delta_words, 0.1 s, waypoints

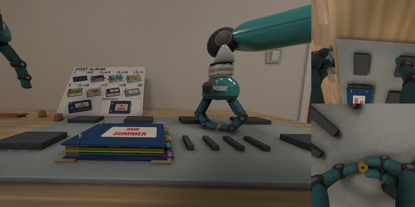R 175 107 308, 0 100 0, -69 0 72, 11, tips 0 -17 129, 12 11 130, -12 10 130. L -354 -26 236, 0 100 0, 1 0 100, 124, tips 0 71 146, 12 -70 147, -12 -70 146. Base. Head 1 6. Camera 117, 0 10 99, 100 0 0

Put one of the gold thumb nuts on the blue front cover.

R right 0 close 11t500505497i500497499m500498499 L right 0 close 1t500500500i500501500m500500500 B500500500 E501500
